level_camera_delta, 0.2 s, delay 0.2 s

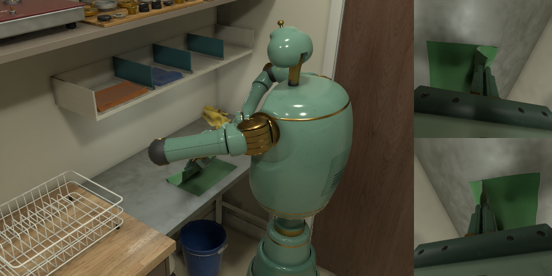R 55 957 1677, -44 83 35, 65 56 -51, 3. L -90 958 1490, -44 83 35, -65 -56 51, 3. Base. Camera 1919, 0 48 88, 100 1 0

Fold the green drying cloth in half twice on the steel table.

R511516493501500501501 L509516492500500502502 B500500500
